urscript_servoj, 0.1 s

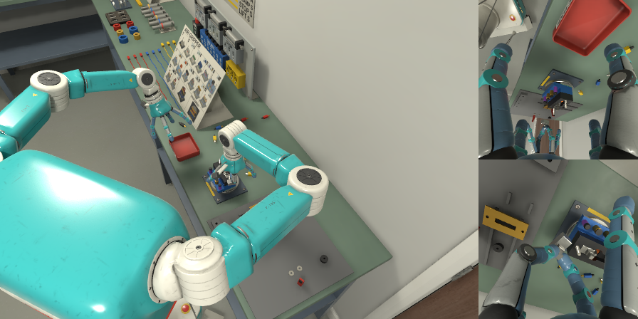R joints 72 43 -77 95 81 -81 35, 464 -159 150, 0 -1 -100, 85 52 0, 1, tips 0 -8 122, 82 0 119, 0 7 122, -75 0 122. L joints 80 37 -87 57 -58 65 60, 567 137 168, -8 -44 -90, 81 49 -32, 126, tips 0 73 123, 73 0 123, 0 -73 123, -73 0 123. Torso joints 587. Base. Camera -145 -409 1057, 59 22 -77, 39 -92 3
servoj([1.2614, 0.7422, -1.3352, 1.6497, 1.4138, -1.4164, 0.6042]) # right
rq_move(252) # right
set_thumb([0.000, -0.008, 0.122]) # right
set_index([0.082, 0.000, 0.119]) # right
set_middle([0.000, 0.007, 0.122]) # right
set_ring([-0.075, 0.000, 0.122]) # right
servoj([1.3905, 0.6377, -1.5139, 0.9941, -1.0068, 1.1371, 1.0508]) # left
rq_move(0) # left
set_thumb([0.000, 0.073, 0.123]) # left
set_index([0.073, 0.000, 0.123]) # left
set_middle([0.000, -0.073, 0.123]) # left
set_ring([-0.073, 0.000, 0.123]) # left
set_torso([0.587])
set_base([0.000, 0.000, 0.0000])

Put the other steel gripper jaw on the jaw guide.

servoj([1.2902, 0.6401, -1.3199, 1.5048, 1.4202, -1.4296, 0.9885]) # right
rq_move(255) # right
set_thumb([0.000, 0.016, 0.103]) # right
set_index([0.085, 0.000, 0.118]) # right
set_middle([0.000, -0.027, 0.091]) # right
servoj([1.3913, 0.6386, -1.5137, 0.9954, -1.0065, 1.1376, 1.0516]) # left
set_base([0.000, 0.000, 0.0002])
